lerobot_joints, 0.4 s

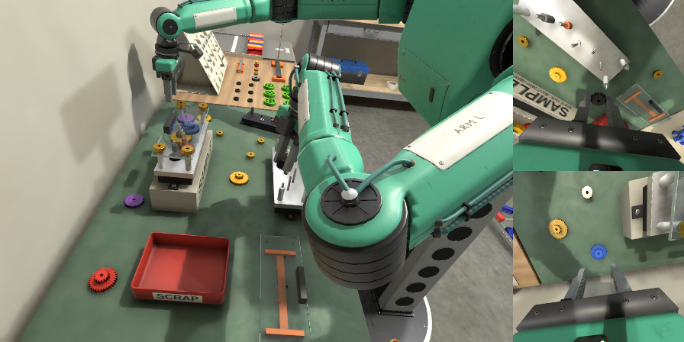R joints 80 24 -89 55 84 -81 31, 767 -223 135, 1 0 -100, 0 100 0, 46. L joints 64 32 -85 127 57 -104 123, 425 97 146, 18 11 -98, -52 85 1, 28. Torso joints 710. Base. Camera 519 657 552, -5 -79 -62, -99 -2 10
{"right_j1.pos": 79.6, "right_j2.pos": 24.1, "right_j3.pos": -89.4, "right_j4.pos": 54.7, "right_j5.pos": 84.1, "right_j6.pos": -81.0, "right_j7.pos": 30.8, "right_grip.pos": 42, "left_j1.pos": 64.1, "left_j2.pos": 31.5, "left_j3.pos": -84.6, "left_j4.pos": 127.3, "left_j5.pos": 57.1, "left_j6.pos": -103.5, "left_j7.pos": 123.3, "left_grip.pos": 26, "t1.pos": 709.6, "forward.pos": 0.0, "left.pos": 0.0, "turn_left.pos": 0.0}

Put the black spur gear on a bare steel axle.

{"right_j1.pos": 79.6, "right_j2.pos": 24.1, "right_j3.pos": -89.4, "right_j4.pos": 54.6, "right_j5.pos": 84.1, "right_j6.pos": -80.9, "right_j7.pos": 30.8, "right_grip.pos": 42, "left_j1.pos": 67.6, "left_j2.pos": 27.0, "left_j3.pos": -92.7, "left_j4.pos": 128.2, "left_j5.pos": 58.0, "left_j6.pos": -101.1, "left_j7.pos": 134.6, "left_grip.pos": 17, "t1.pos": 710.0, "forward.pos": 0.0, "left.pos": 0.0, "turn_left.pos": 0.0}
